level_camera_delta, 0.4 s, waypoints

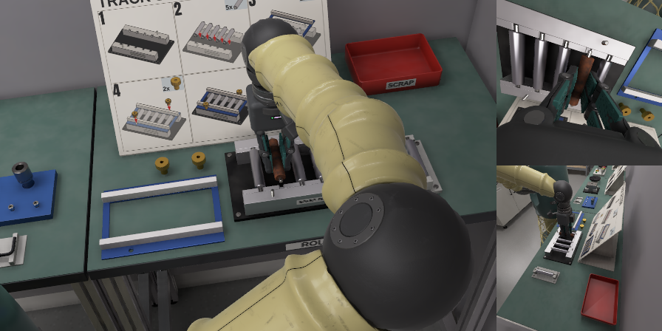R -7 784 723, 0 100 1, -99 0 -13, 17. Camera 1700, -5 74 67, 100 7 0

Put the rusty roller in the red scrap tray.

R503481501500499500491
